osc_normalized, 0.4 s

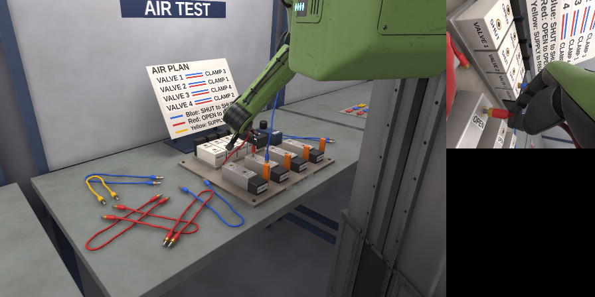R 32 -558 969, -70 -29 -65, 36 -93 3, 0, tips 19 37 125, 21 56 126, 6 32 90, -10 39 106. Base. Camera 307 394 1361, -16 -91 -39, -98 17 0

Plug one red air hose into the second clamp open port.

[-0.010, -0.009, -0.047, -0.013, 0.004, -0.077, 1.00, 0.000, 0.000, 0.000, 0.000, 0.000, 0.000, 0.000, 0.000, 0.000, 0.000, 0.000, 0.000, 0.000, 0.000, 0.000]
